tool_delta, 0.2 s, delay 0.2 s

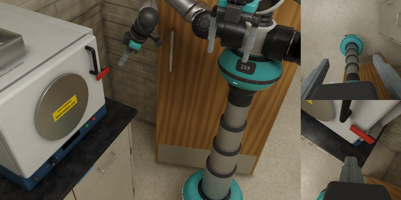R -113 615 905, -47 87 15, 2 -16 99, 0. L 195 386 614, 0 100 0, -87 0 49, 80. Camera 1917, 0 67 75, 100 0 0

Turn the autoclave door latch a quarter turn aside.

R519512556497516531500 L500500500
